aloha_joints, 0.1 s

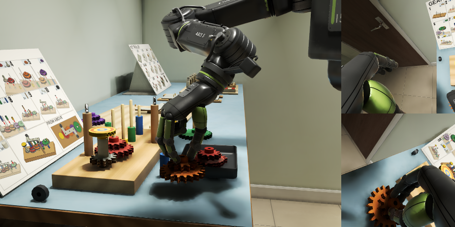R joints 71 37 -99 125 28 -87 99, 413 -98 896, 0 0 -100, 100 -8 0, 14, tips 15 33 124, 23 62 125, 6 62 125, -10 40 60, -21 39 54. L joints 107 5 -62 95 71 -116 81, 424 -45 1272, 0 0 -100, -100 0 0, 96, tips 15 12 123, 21 -106 124, 4 -106 125, -13 -107 122, -28 -104 102. Torso joints 473. Base. Camera 665 493 1108, -35 -91 -20, -93 36 0
[1.873, 0.091, -1.089, 1.661, 1.233, -2.025, 1.406, 1.00, 0.015, 0.012, 0.123, 0.021, -0.106, 0.124, 0.004, -0.106, 0.125, -0.013, -0.107, 0.122, -0.028, -0.104, 0.102, 1.240, 0.638, -1.736, 2.174, 0.493, -1.523, 1.733, 0.15, 0.015, 0.033, 0.124, 0.023, 0.062, 0.125, 0.006, 0.062, 0.125, -0.010, 0.040, 0.060, -0.021, 0.039, 0.054, 0.473, 0.000, 0.000, 0.000]

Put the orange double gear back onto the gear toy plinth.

[1.874, 0.091, -1.089, 1.660, 1.234, -2.025, 1.406, 1.00, 0.015, 0.012, 0.123, 0.021, -0.106, 0.124, 0.004, -0.106, 0.125, -0.013, -0.107, 0.122, -0.028, -0.104, 0.102, 1.307, 0.714, -1.658, 2.240, 0.605, -1.568, 1.696, 0.00, 0.017, 0.048, 0.119, 0.022, 0.053, 0.122, 0.006, 0.055, 0.123, -0.010, 0.041, 0.057, -0.021, 0.039, 0.053, 0.473, 0.000, 0.000, 0.000]
